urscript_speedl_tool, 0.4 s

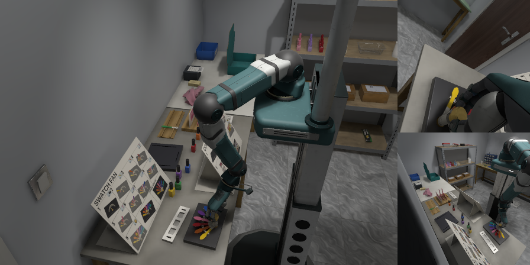R 42 1105 888, -6 99 8, -75 1 -66, 19, tips 16 30 124, 24 64 125, 6 64 126. Base. Camera 1193, -2 60 80, 100 3 0

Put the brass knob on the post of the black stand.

speedl(in_tool([0.006, 0.003, 0.002, 0.00, 0.00, 0.00]), a=5)
rq_move(244)
set_thumb([0.000, 0.000, 0.000])
set_index([-0.001, -0.003, -0.001])
set_middle([-0.002, -0.003, -0.002])
set_base([0.000, 0.000, 0.000])
